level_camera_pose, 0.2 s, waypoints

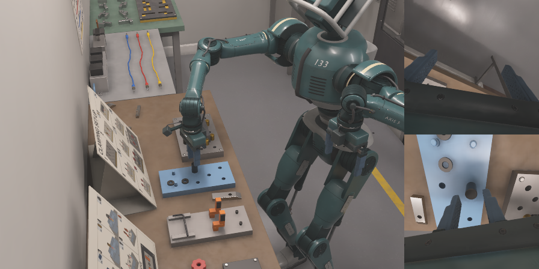R -62 1029 1301, 0 100 0, -44 0 90, 38. L 378 882 1089, 0 100 0, 48 0 -87, 110. Base. Camera 1108, -2 58 81, 100 3 0
R484757575500600500456500590038 L594721522500600500548500413110 B500500500

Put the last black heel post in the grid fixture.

R485761575500600500456500590038
